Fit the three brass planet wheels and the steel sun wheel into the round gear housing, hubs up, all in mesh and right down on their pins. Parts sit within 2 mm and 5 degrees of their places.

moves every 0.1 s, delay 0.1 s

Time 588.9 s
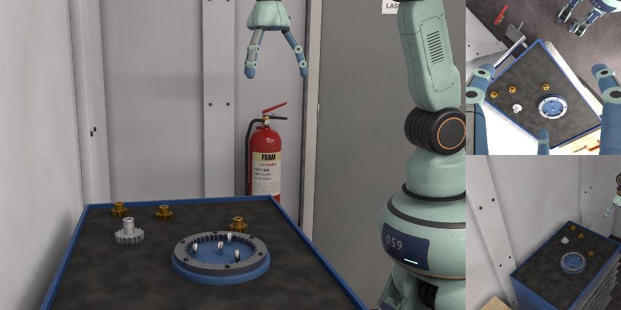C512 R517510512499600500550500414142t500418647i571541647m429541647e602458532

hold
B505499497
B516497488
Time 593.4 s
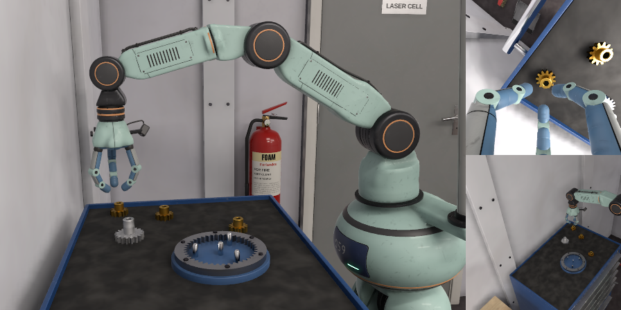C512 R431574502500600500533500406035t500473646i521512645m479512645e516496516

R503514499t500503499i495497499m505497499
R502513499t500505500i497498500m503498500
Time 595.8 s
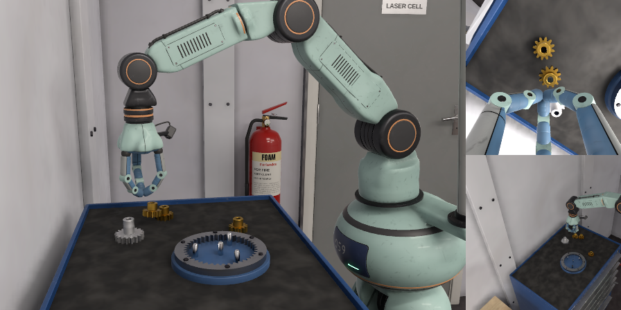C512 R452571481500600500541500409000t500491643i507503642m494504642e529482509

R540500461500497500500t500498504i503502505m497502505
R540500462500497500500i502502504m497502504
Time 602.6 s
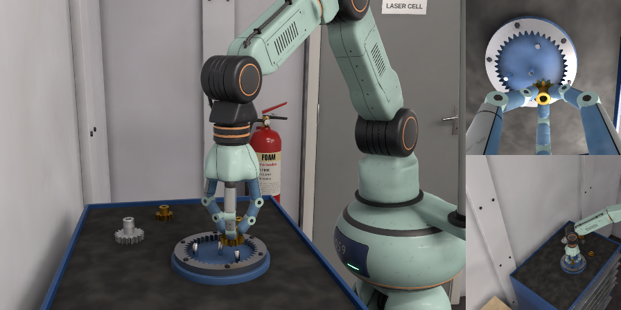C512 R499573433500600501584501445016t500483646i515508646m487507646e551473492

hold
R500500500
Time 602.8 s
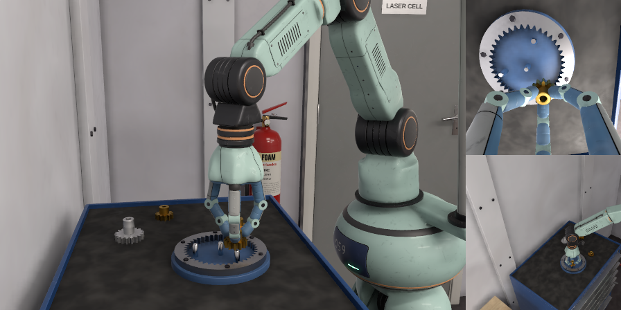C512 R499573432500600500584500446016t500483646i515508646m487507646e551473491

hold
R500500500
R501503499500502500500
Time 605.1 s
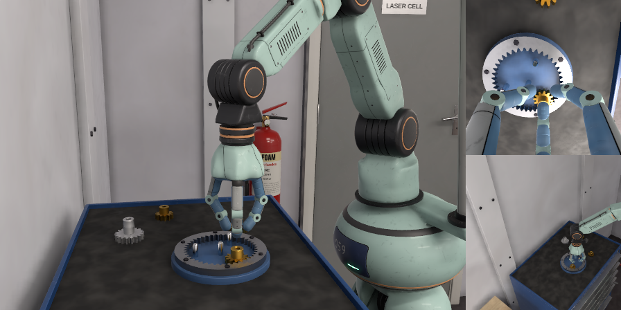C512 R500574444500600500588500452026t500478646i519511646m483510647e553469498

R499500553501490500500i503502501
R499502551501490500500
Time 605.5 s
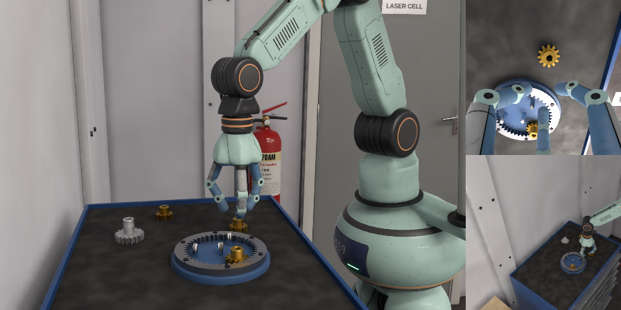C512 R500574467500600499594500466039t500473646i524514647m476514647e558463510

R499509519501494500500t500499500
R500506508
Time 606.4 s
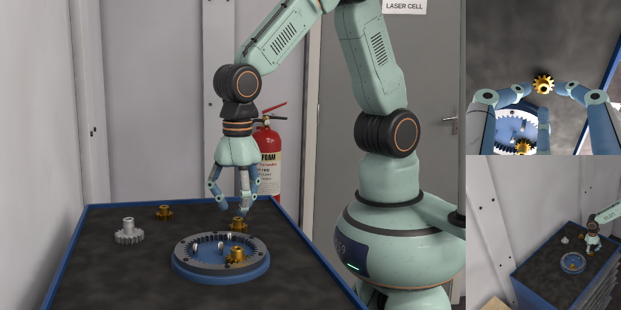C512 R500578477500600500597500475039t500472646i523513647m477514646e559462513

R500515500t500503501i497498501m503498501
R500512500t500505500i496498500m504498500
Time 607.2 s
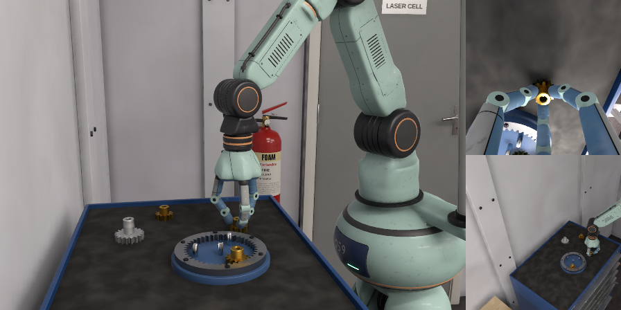C512 R501584477500600500597500475018t500483648i515508648m485509647e555464511

Rt500508495i489494493m510494494
Rt500511495i486492492m513492493
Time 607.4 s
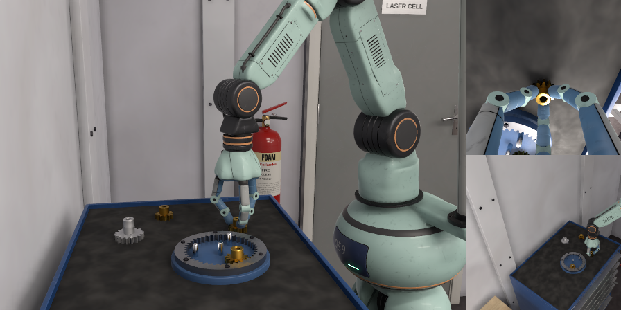C512 R501584477500600501597500475018t500483647i514508647m485509646e555464511

R500498500m512493494
R500495500t500510496i488492494
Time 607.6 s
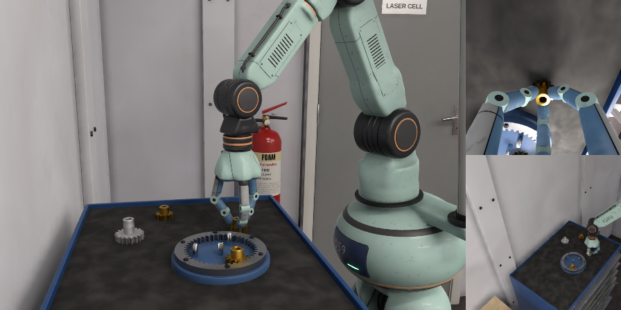C512 R501584477500600501597500475016t500484646i513508646m486508646e555464511

R500488499i489492494
R500483497500499500500
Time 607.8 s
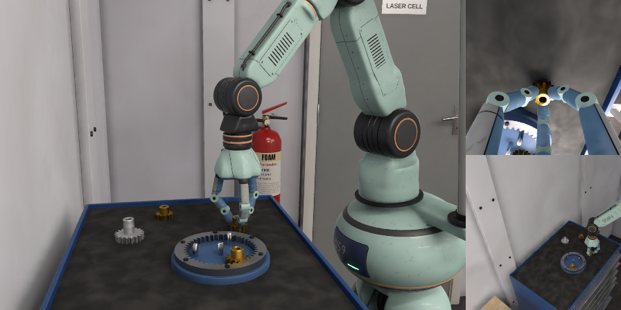C512 R501583477500600500597500475016t500484647i513508646m486508646e556463511

R498477490500496500500
R497474480500493500500
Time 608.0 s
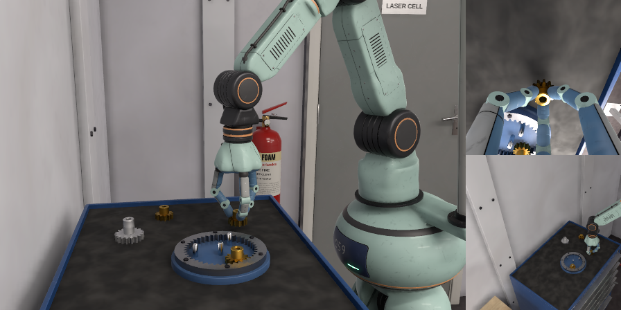C512 R501579476500600500597500476016t500484647i513508646m486508646e558463512

R496480468500492500500
R495490460500492500500
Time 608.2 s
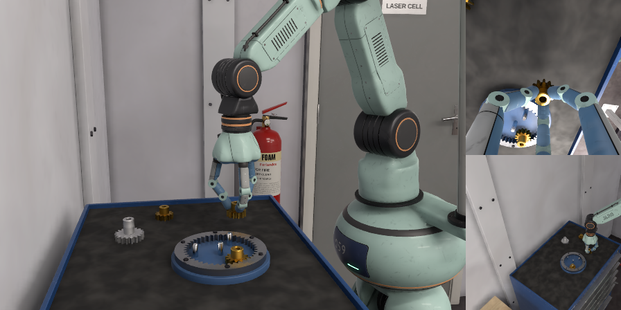C512 R500573470500600500598500482016t500484647i513508646m486508646e559462512

R494498460500492499500
R495502465500492499500
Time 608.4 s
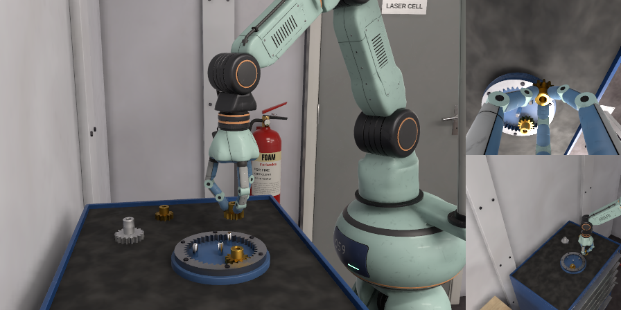C512 R498572461500600501599500488016t500484647i513508646m486508646e557464508

R497504475499493500500
R499505484499495500500
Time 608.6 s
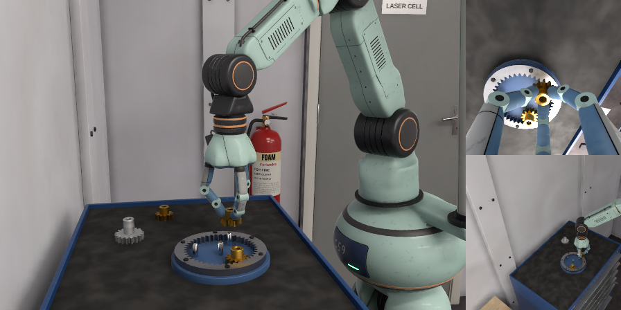C512 R497572454501600501600499494016t500484647i513508646m486508646e554466504

R500503492499497500500
hold
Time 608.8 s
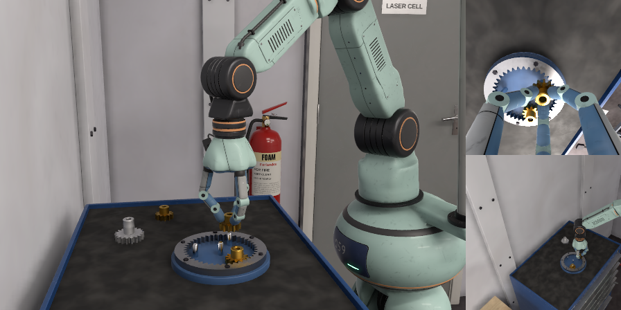C512 R497574452501600501600499497016t500484647i513508646m486508646e553468502

hold
hold
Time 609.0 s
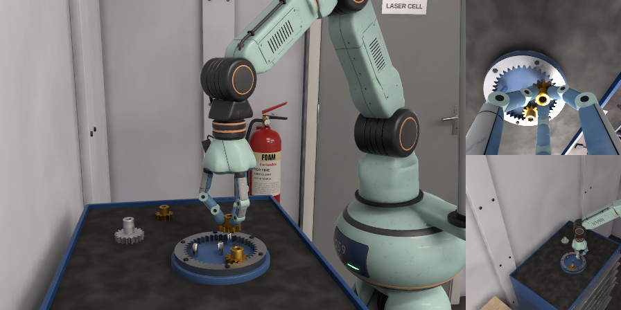C512 R497574451501600500600499498016t500484647i513508646m486508646e553468501

R499502501500499501500
R499505501501497501500
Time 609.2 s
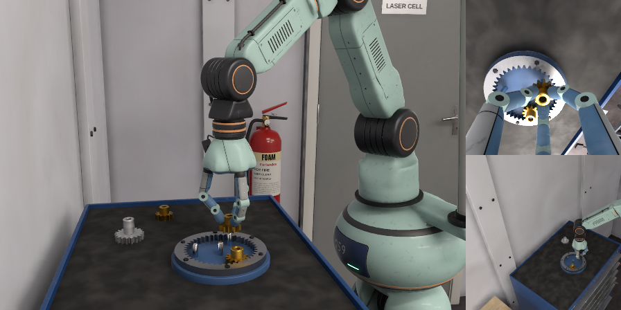C512 R497574451500600500600500498016t500484647i513508646m486508646e553468501

R499507501
R500508501
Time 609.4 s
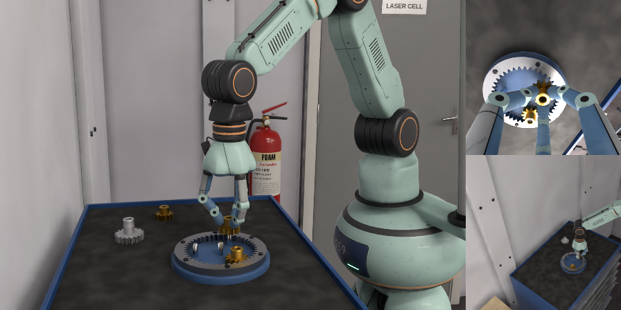C512 R496575452500600501600500500016t500484647i513508646m486508646e553468501

R500508501
R500509500
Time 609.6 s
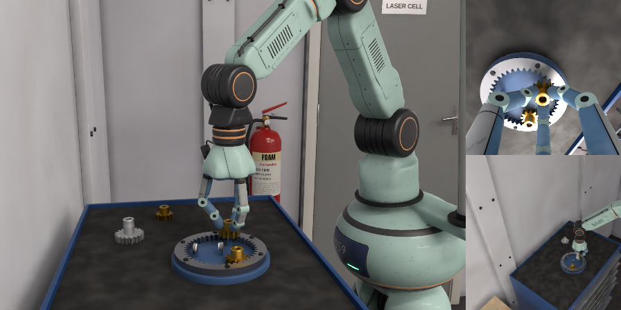C512 R496577452500600501600500500016t500484647i513508646m486508646e552468500

R500509500
R500508500
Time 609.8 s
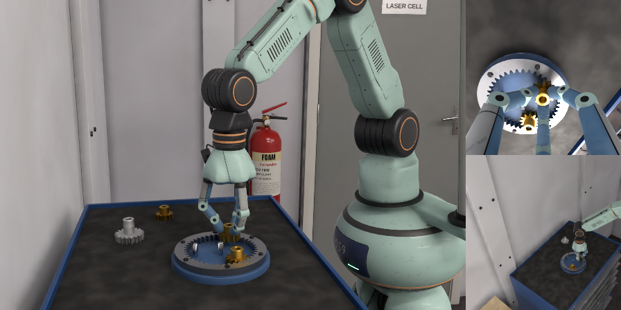C512 R497579452500600501600500500016t500484647i513508646m486508646e551469500

R499506500t500510495i489491493
R499505500
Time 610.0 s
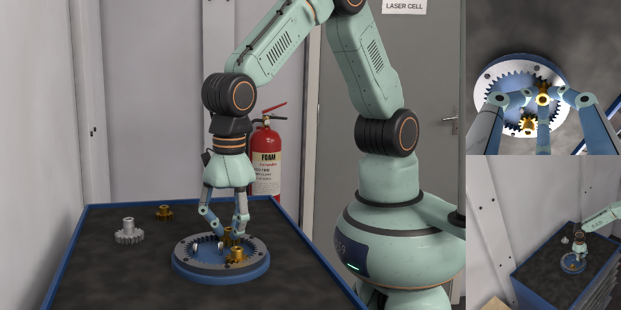C512 R497581452500600501600500500016t500484647i513508646m486508646e551470499

hold
hold
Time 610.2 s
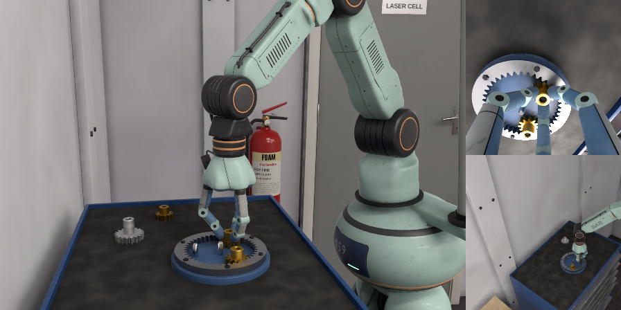C512 R496582452500600501600500500016t500484646i513508646m486509646e550470499

hold
Rt500505498i495495497m506496497
R500498500t500499500i499500500m501500500
R500492500t500498500i502501500m498501500
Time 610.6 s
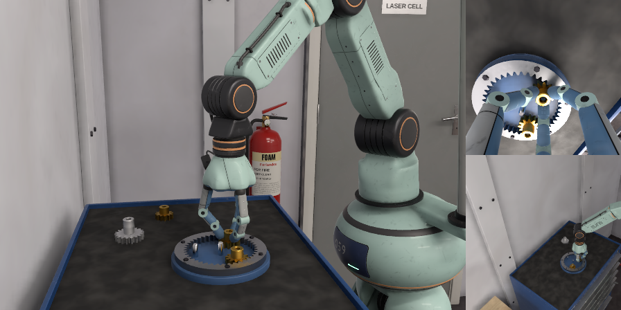C512 R496581452500600501600500500016t500484646i513508646m486509646e550470499

R498485502t500499500i501500500m499500500
R489482512500504500500t500498499i502501499m498501499
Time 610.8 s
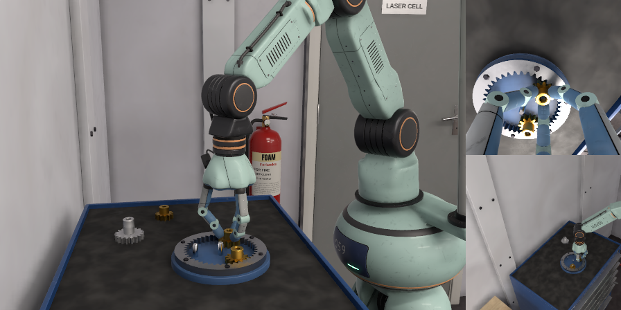C512 R496580452500600501600500500019t500482647i514509647m485509647e551470499

R479483523500507500500t500495500i505503500m496502500
R471489532500508500500t500490500i509505500m492504500
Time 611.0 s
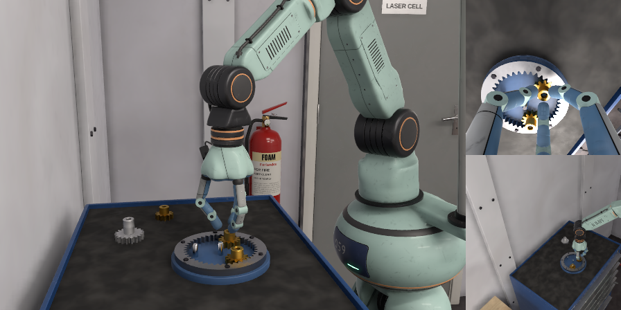C512 R495576454500600501600500498020t500482646i515509647m484509646e551468501

R465494539500509500500
R462498541500509500500i506503500m495503500
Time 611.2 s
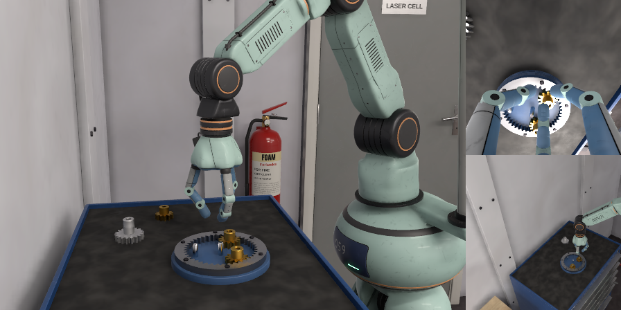C512 R489573461500600501600500492028t500478646i518511646m481511646e550468504

R463500541500509500500
R463501541500509500500
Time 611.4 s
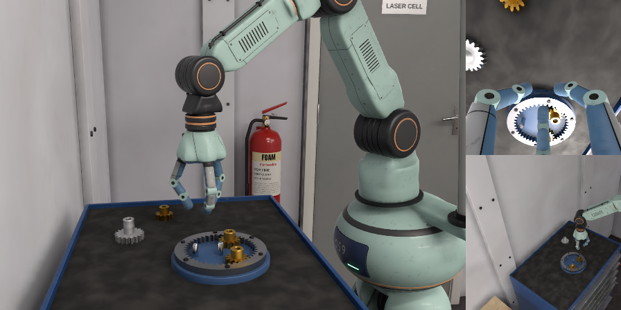C512 R481573470500600500599500485038t500473646i523513647m477513646e547469507

R463502540500509501500
R466503537500509501500
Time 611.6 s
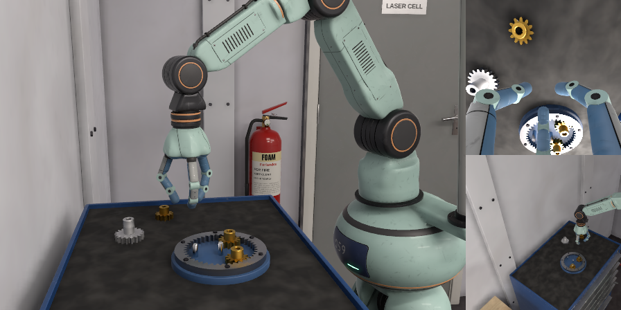C512 R473573479500600500598500478039t500472646i524514647m476514646e543470510

R470505533500509500500
R478507524500507500500
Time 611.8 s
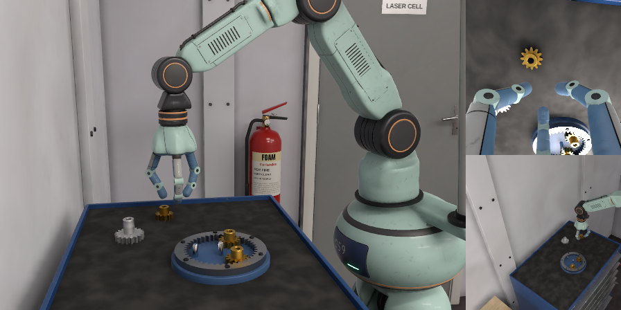C512 R466574488500600500596500472040t500472646i524514647m476514646e539472512

R486508515501505501500
R494506507
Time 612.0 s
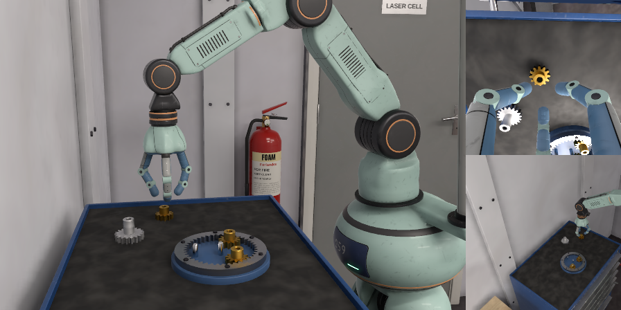C512 R460576494501600499594499466040t500472646i524514647m476514646e535475515

hold
R500500500500500500500
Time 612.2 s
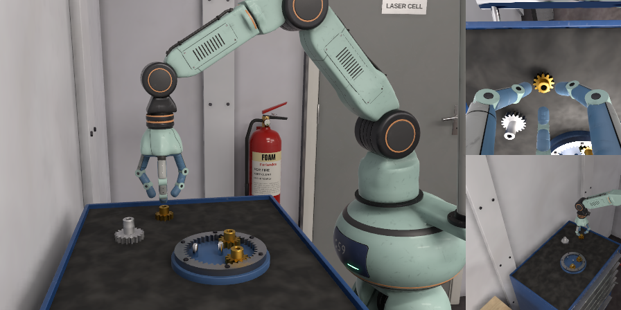C512 R459576495500600500593500464040t500472646i524514647m476514646e535476515

hold
hold
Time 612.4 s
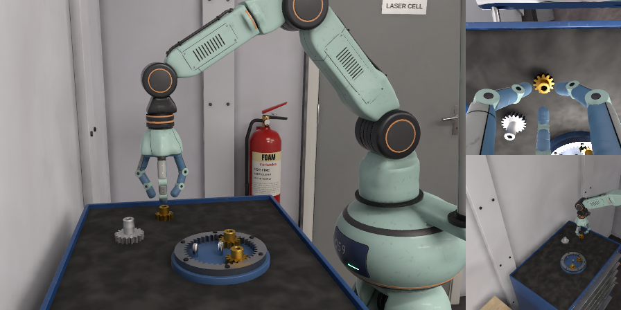C512 R459576495500600500593500464040t500472646i524514647m476514646e535476515

R501505499
R501510499t500503499i495497499m504498499
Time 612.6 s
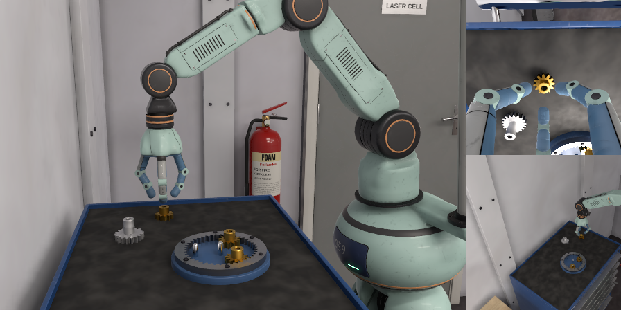C512 R459577495500600500593500464040t500472646i524514647m476514646e534476515

R500515500t500504500i496498500m503498500
R500516500t500504500i496498500
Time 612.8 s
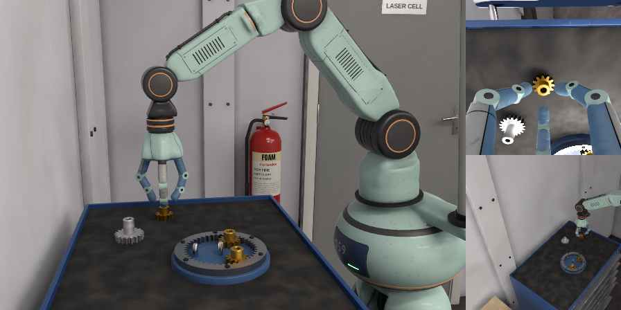C512 R459579495500600500593500464037t500474646i523513646m477513646e534476514

R500513500t500503501i497498501m503498501
R500508500t500504500i496498500
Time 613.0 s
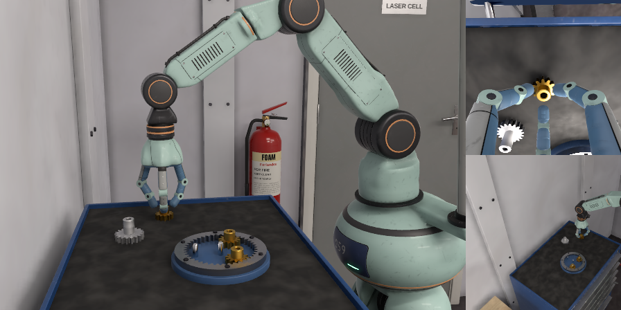C512 R459583495500600500593500464032t500476646i520512646m479512646e533477514

Rt500504500i496497500m504498500
Rt500505500i495497500m504497500
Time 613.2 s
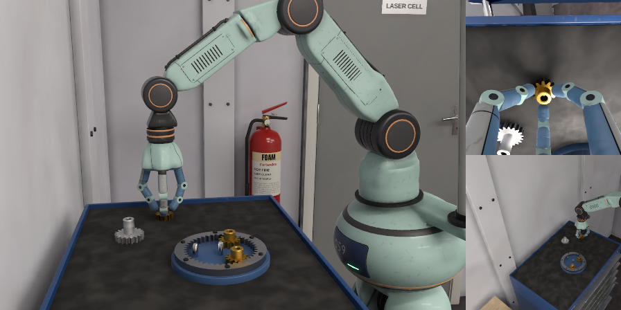C512 R459584495500600500593500464028t500478647i518511647m480511647e532478514

Rt500504500i496497500m504497500
Rt500505500i495497500m504498500
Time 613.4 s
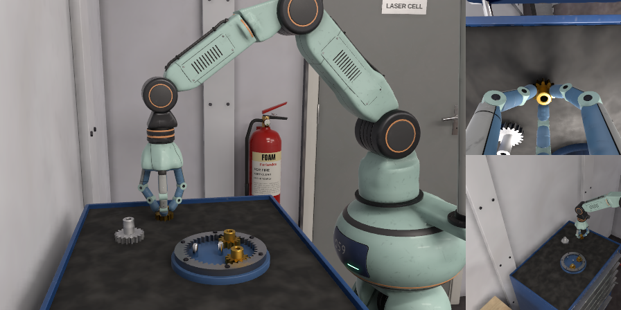C512 R459584495500600500593500464022t500481647i516509647m483510647e532478514

Rt500505500i499500500m505498500
Rt500499500m502499500
Rt500503498i494496497m505497497
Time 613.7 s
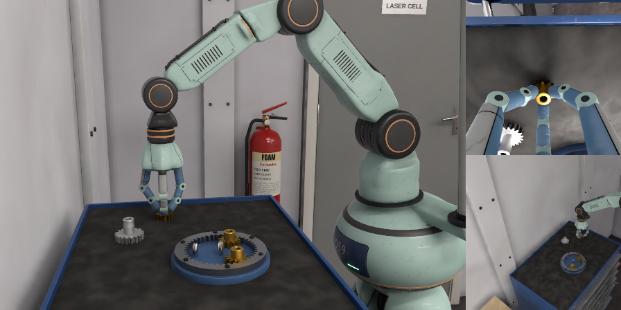C512 R459584495500600500593500464018t500484647i515509647m485509647e532478514

Rt500506496i489493494m509495495
R500499500
R500495500t500507497
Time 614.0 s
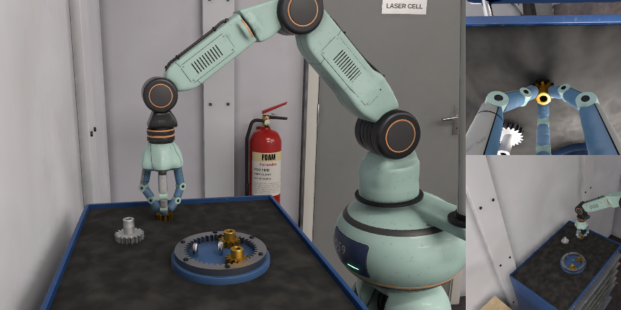C512 R459584495500600500593500464017t500483646i514508647m485508646e532478514

R501487498
R503479494
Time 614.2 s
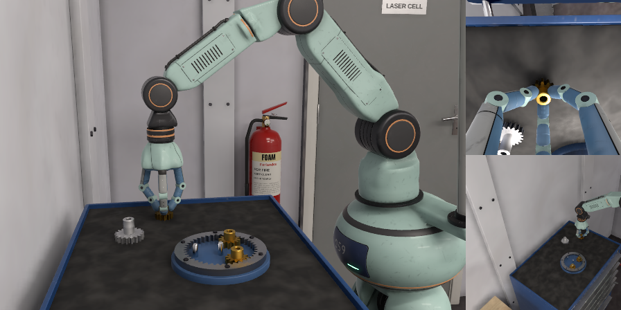C512 R459583495500600500593500464017t500484646i514508647m486508646e532478514

R508475481500498500500
R513475468500496500500t500507497i489494494m509495495
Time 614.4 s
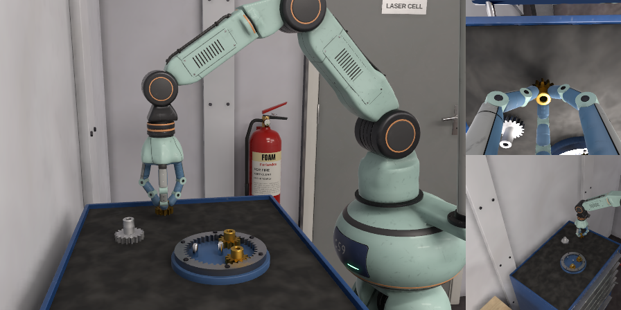C512 R460579494500600500593500464017t500484646i514508647m486508646e534476514

R518482457500495500500t500508497i488493494m510494495
R521491451500495500500t500509496i487492493m512494494
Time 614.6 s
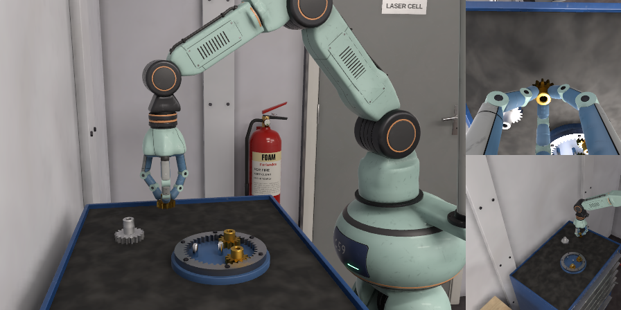C512 R462574488500600500594500467016t500484646i514508647m486508646e537474512

R522497449500495499500
R522498449500495499500
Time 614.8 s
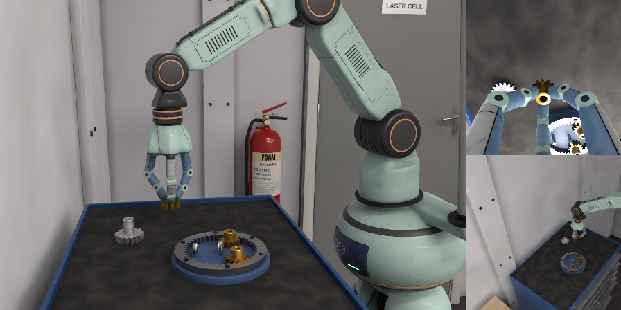C512 R466572477500600500596501471016t500484646i514508647m486507646e539474508

R522500449500495500500
R522501450499495500500
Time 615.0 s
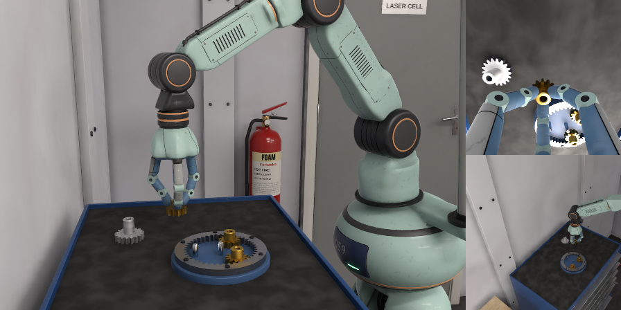C512 R471571465500600501597500474016t500484646i514508647m486507646e541474504

R521501453499495500500
R518501458499495500500
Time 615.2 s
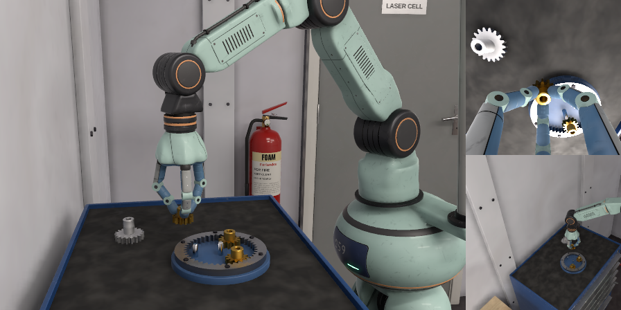C512 R477572452500600500598500479016t500484646i514508647m486507646e542476497

R513504469500496500500
R509505479500497500500
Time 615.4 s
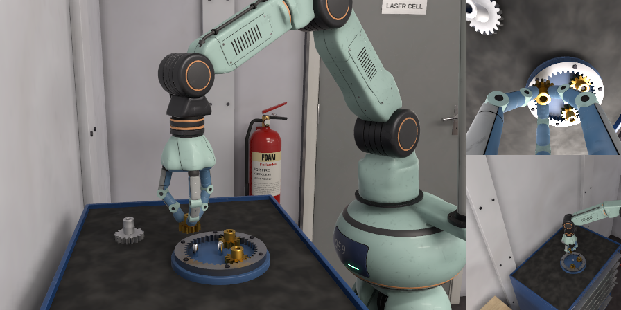C512 R479572445500600500598500482016t500484646i514508647m486507646e542477495

R504503490
R501500498499500499500
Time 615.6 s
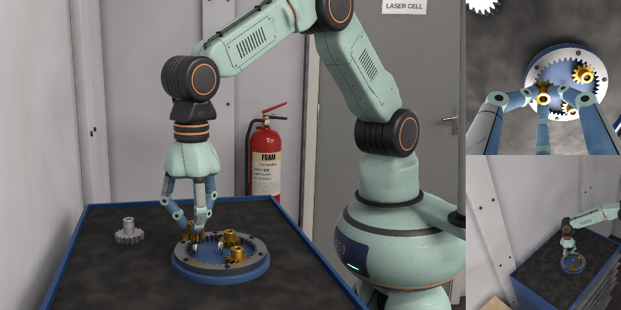C512 R481573440500600501599501484016t500484646i514508647m486507646e542478492

R500499501
hold
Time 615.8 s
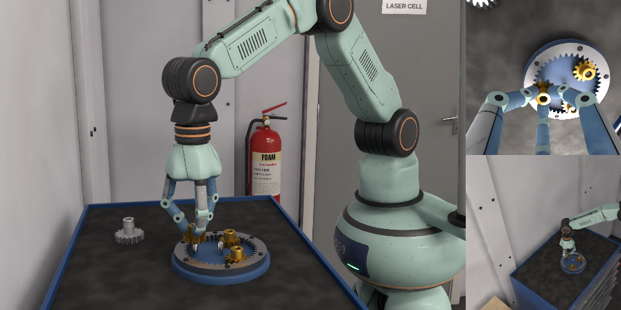C512 R482573439500600500599500484016t500484646i514508647m486507646e542479492

R500501500
R500505500
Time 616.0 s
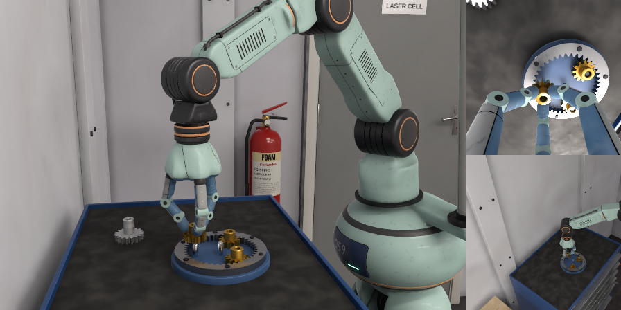C512 R482573439500600500599500484016t500484646i514508647m486507646e542478492

R500509500500501500500
R500509500
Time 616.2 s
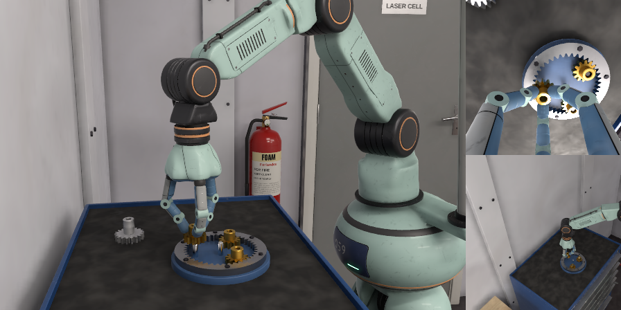C512 R482574439501600500599500484016t500484646i514508647m486507646e542479492

R500508500
R500507500
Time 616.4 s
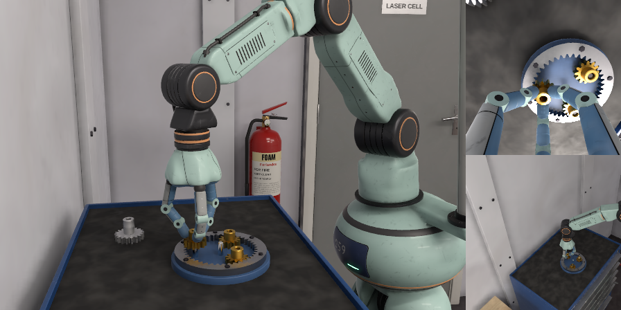C512 R482576439501600500599499483016t500484646i514508647m486507646e541479491

R500507500
R500507500
